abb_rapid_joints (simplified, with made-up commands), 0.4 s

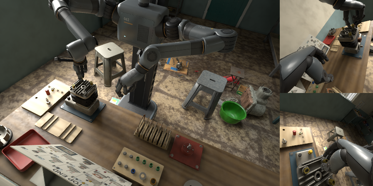R joints 95 56 -89 107 113 -100 -153, 505 -144 201, 15 13 -98, -75 -63 -20, 21, tips 17 28 124, 25 66 125, 6 65 124, -13 40 66. L joints 76 90 -76 138 72 -47 40, 505 144 243, 0 0 -100, -83 56 0, 47, tips 17 -15 124, 26 -78 125, 6 -78 125, -13 -40 66. Torso joints 686. Base. Camera 1014 400 832, -65 -24 -72, -43 90 9
T_ROB_R: MoveAbsJ [94.5,56.0,-88.7,106.8,112.8,-99.6,-152.5], v10, fine, tool0;
T_ROB_R: g_MoveTo 21.2;
T_ROB_R: Set_thumb [16.7,27.9,123.9];
T_ROB_R: Set_index [25.2,65.7,124.8];
T_ROB_R: Set_middle [5.6,65.4,124.2];
T_ROB_R: Set_ring [-13.1,40.3,66.3];
T_ROB_L: MoveAbsJ [75.5,90.4,-75.9,137.7,71.7,-46.9,40.3], v10, fine, tool0;
T_ROB_L: g_MoveTo 47.2;
T_ROB_L: Set_thumb [16.5,-14.7,123.6];
T_ROB_L: Set_index [26.4,-78.5,124.9];
T_ROB_L: Set_middle [5.6,-78.4,124.8];
T_ROB_L: Set_ring [-13.1,-40.1,66.2];
Set_torso [685.9];
Set_base [0.0,0.0,0.0];

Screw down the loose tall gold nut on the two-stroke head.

T_ROB_R: MoveAbsJ [95.0,56.1,-88.9,106.0,115.1,-98.3,-146.6], v10, fine, tool0;
T_ROB_R: g_MoveTo 0.0;
T_ROB_R: Set_thumb [16.8,37.2,124.0];
T_ROB_R: Set_index [23.8,55.8,124.8];
T_ROB_R: Set_middle [5.6,56.2,125.1];
T_ROB_R: Set_ring [-13.3,40.3,66.4];
T_ROB_L: MoveAbsJ [75.6,90.4,-75.9,137.7,71.7,-46.9,40.3], v10, fine, tool0;
T_ROB_L: g_MoveTo 47.4;
T_ROB_L: Set_thumb [16.4,-14.9,123.6];
T_ROB_L: Set_index [26.3,-79.2,125.0];
T_ROB_L: Set_middle [5.6,-78.7,124.8];
T_ROB_L: Set_ring [-13.4,-40.0,65.5];
